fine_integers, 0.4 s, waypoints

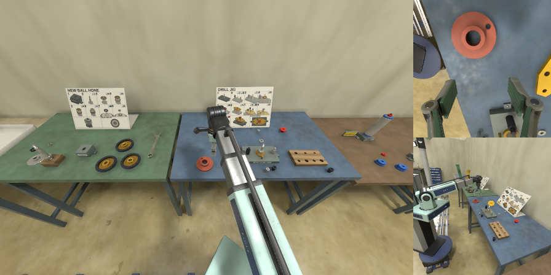R 451 457 139, 0 0 -100, 89 46 0, 73. Base. Camera 22 216 716, 58 40 -71, 56 -83 0
45054,45683,13896,16335,26767,-24,7299,0,0,0

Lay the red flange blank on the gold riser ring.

41712,48992,10879,20695,23643,5,7300,-2,-1,1
